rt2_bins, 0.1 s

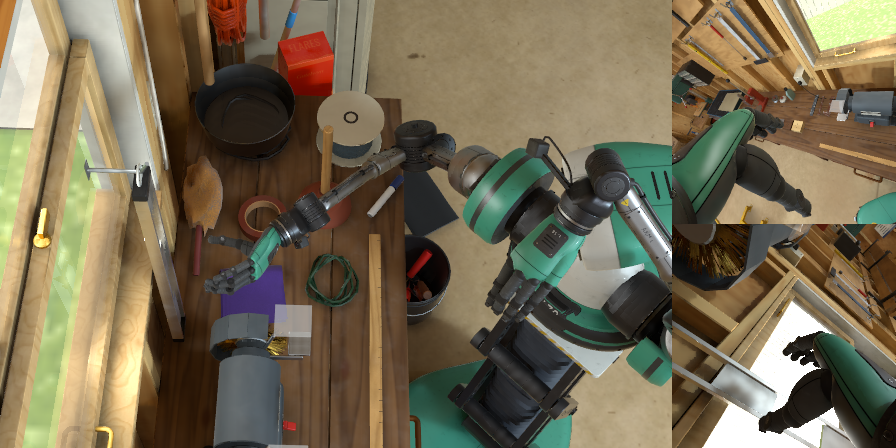R 495 -527 365, 72 -69 -5, 69 72 -5, 88, tips 16 -5 124, 21 98 125, 4 98 125, -13 99 121, -28 99 105. L 297 -14 781, 0 0 -100, -100 0 0, 96, tips 15 12 123, 21 -106 124, 4 -106 125, -13 -107 122, -28 -104 102. Camera 971 215 2050, -37 -33 -87, -72 70 4

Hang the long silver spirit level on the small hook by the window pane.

0 126 131 129 128 128 128 21 128 128 128 128 128 128 128 128 128 128 128 128 128 128 128 128 128 128 128 128 128 0 128 128 128 128 128 128 128 128 128 128 128 128 128 128 128
